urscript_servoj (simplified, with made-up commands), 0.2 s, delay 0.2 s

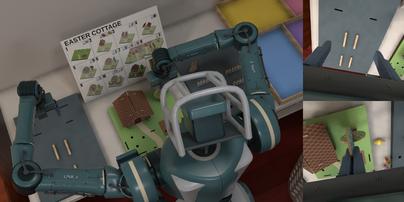R joints 101 22 -102 103 -81 80 79, 414 -41 151, 0 0 -100, 0 -100 0, 3. L joints 126 68 -125 93 -77 89 21, 451 419 216, 0 0 -100, 1 -100 0, 90. Torso joints 379. Base. Camera -360 291 1614, 45 -16 -88, -41 -91 -4
right: servoj([1.7667, 0.3899, -1.7826, 1.8015, -1.4195, 1.3959, 1.3819])
right: rq_move(248)
left: servoj([2.2070, 1.1808, -2.1749, 1.6234, -1.3444, 1.5547, 0.3751])
left: rq_move(47)
set_torso([0.379])
set_base([0.000, 0.000, 0.0000])

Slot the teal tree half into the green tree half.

right: servoj([1.7627, 0.3929, -1.7853, 1.8001, -1.4233, 1.3931, 1.3783])
right: rq_move(254)
